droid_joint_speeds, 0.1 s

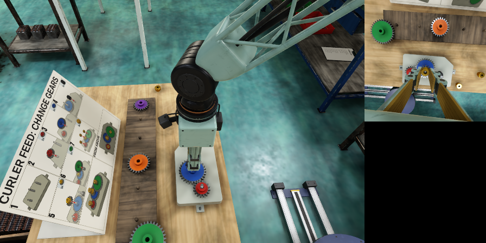R joints 25 43 98 0 39 -22, 758 -347 103, 0 0 -100, -6 -100 0, 26. Torso joints 155. Base. Camera 808 -12 719, -3 -62 -78, -100 6 -1

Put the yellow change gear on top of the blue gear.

[0.00, 0.03, 0.00, 0.00, -0.03, 0.00, 0.90, 0.000, 0.000, 0.000, 0.00]
